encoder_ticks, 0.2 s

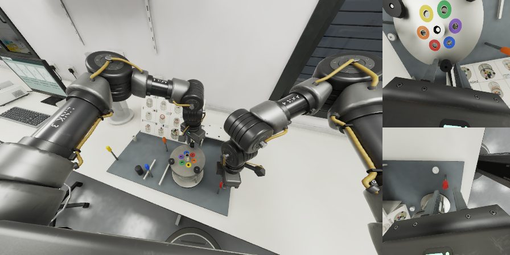R joints 103 10 -108 135 -70 -2 121, 345 -101 183, 0 0 -100, -100 -3 0, 32. L joints 100 4 -111 92 -69 10 141, 513 42 174, 0 0 -100, 60 80 0, 38. Torso joints 891. Base. Camera 131 8 688, 69 7 -72, 10 -99 0
3215,2164,818,3587,1250,2021,3424,32,3191,2091,783,3090,1260,2157,3649,38,891,0,0,2048

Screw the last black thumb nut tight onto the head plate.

3216,2164,818,3587,1251,2021,3424,32,3191,2091,783,3089,1260,2158,3647,0,891,0,0,2048
